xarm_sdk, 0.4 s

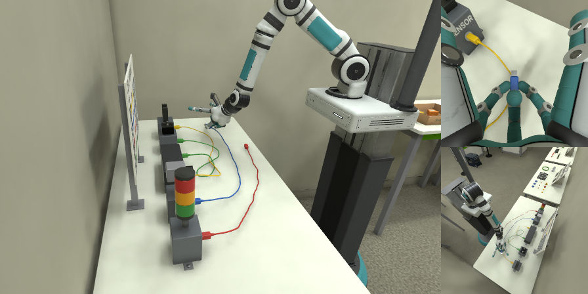R 565 -271 70, 38 -60 -71, -80 16 -57, 90, tips 0 -125 122, 111 -36 130, 10 10 145, 12 -17 93, -13 -6 145. Base. Camera 838 958 597, -23 -86 -46, -97 24 5
arm.set_servo_cartesian([565.0, -271.4, 69.9, -141.0, -24.8, -120.2])
arm.set_gripper_position(486)
arm.move_thumb(0.0, -125.3, 122.1)
arm.move_index(111.5, -36.5, 129.7)
arm.move_middle(9.5, 9.5, 145.0)
arm.move_ring(12.1, -17.1, 93.1)
arm.move_little(-12.5, -6.2, 145.1)
base.move(0.0, 0.0, 0.0)

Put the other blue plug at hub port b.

arm.set_servo_cartesian([584.9, -245.8, 74.7, -141.2, -24.5, -105.8])
arm.set_gripper_position(408)
arm.move_index(111.7, -36.6, 129.5)
arm.move_middle(0.7, 2.5, 139.0)
arm.move_ring(11.8, -16.6, 93.5)
arm.move_little(-2.2, 0.3, 138.6)
base.move(-0.1, 0.0, 0.0)
